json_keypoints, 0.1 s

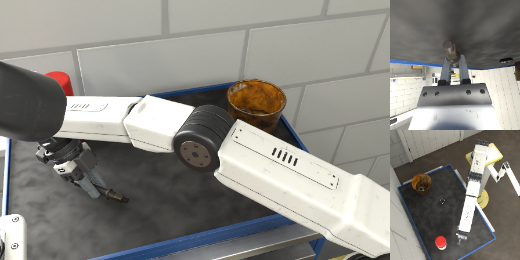R 472 402 31, -34 -42 -84, 78 -63 0, 14. Camera -85 383 679, 70 -24 -67, -29 -96 3
{"arm": {"points": [512.8, 452.8, 131.7, 458.8, 413.0, 30.7, 485.7, 391.4, 30.8]}}

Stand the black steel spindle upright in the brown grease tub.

{"arm": {"points": [513.3, 428.2, 158.2, 469.8, 391.0, 52.3, 485.3, 378.3, 52.2]}}
